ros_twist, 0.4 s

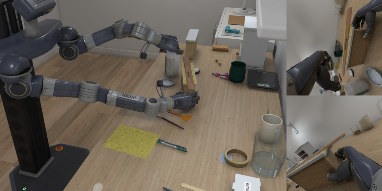R 742 170 809, 10 97 -21, 99 -7 13, 52, tips 15 13 125, 21 80 125, 3 79 125, -13 80 122, -28 77 109. L 631 263 970, 3 76 -65, -100 4 -1, 29, tips 15 -16 107, 16 -77 108, 6 -43 74, -10 -40 66, -21 -39 60. Camera 919 -1121 1531, -26 83 -50, 95 30 0

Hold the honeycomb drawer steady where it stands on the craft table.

right_twist: {linear: {x: 0.000, y: 0.000, z: 0.000}, angular: {x: 0.00, y: 0.00, z: 0.00}}
right_gripper: {position: 0.037}
right_thumb: {thumb_x: 0.000, thumb_y: 0.000, thumb_z: 0.000}
right_index: {index_x: 0.000, index_y: 0.000, index_z: 0.000}
right_middle: {middle_x: 0.000, middle_y: 0.000, middle_z: 0.000}
right_ring: {ring_x: 0.000, ring_y: 0.000, ring_z: 0.000}
right_little: {little_x: 0.000, little_y: 0.000, little_z: 0.000}
left_twist: {linear: {x: -0.053, y: -0.003, z: 0.026}, angular: {x: 0.01, y: -0.01, z: -0.18}}
left_gripper: {position: 0.029}
left_thumb: {thumb_x: 0.000, thumb_y: 0.000, thumb_z: 0.000}
left_index: {index_x: 0.000, index_y: 0.000, index_z: 0.000}
left_middle: {middle_x: 0.000, middle_y: 0.000, middle_z: 0.000}
left_ring: {ring_x: 0.000, ring_y: 0.000, ring_z: 0.000}
left_little: {little_x: 0.000, little_y: 0.000, little_z: 0.000}
